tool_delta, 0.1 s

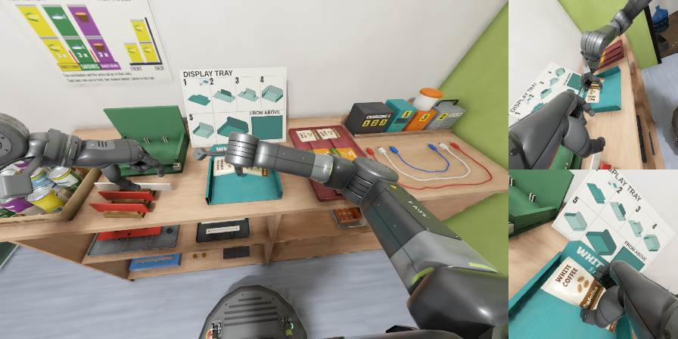R -51 436 413, -1 99 12, -9 -12 99, 51, tips 15 13 124, 21 77 125, 4 79 125, -13 73 122, -28 75 109. L -259 329 260, 13 99 9, -81 16 -57, 29, tips 15 -16 124, 15 -77 125, 7 -44 74, -10 -41 66, -22 -39 60. Base. Head -5 44. Camera 495, 1 74 67, 100 -1 0

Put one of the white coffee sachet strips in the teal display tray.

R500498517500500500499t499500500i500500500m500500500r500501500l500500500 L500500500500500500501t500500500i500500500m500500500r500499500l500500500 B500500500
